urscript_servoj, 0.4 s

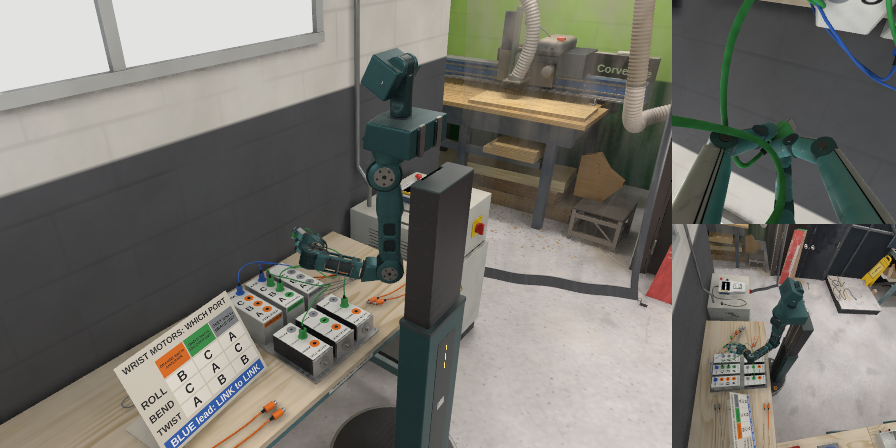R joints -35 -10 113 -76 -99 -6, 463 -6 287, 93 -34 -15, 37 90 24, 15, tips 0 -18 153, -9 -5 138, -17 10 153. Torso joints 839. Base. Camera -713 1184 1252, 56 -67 -48, -78 -63 -2
servoj([-0.6094, -0.1752, 1.9803, -1.3257, -1.7211, -0.1130])
rq_move(229)
set_thumb([0.000, -0.018, 0.153])
set_index([-0.009, -0.005, 0.138])
set_middle([-0.017, 0.010, 0.153])
set_torso([0.839])
set_base([0.000, 0.000, 0.0000])

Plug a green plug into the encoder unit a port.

servoj([-0.5688, -0.1677, 1.9907, -1.2863, -1.7167, -0.0787])
rq_move(255)
set_thumb([0.000, 0.006, 0.139])
set_index([-0.008, -0.005, 0.137])
set_middle([0.014, -0.008, 0.132])
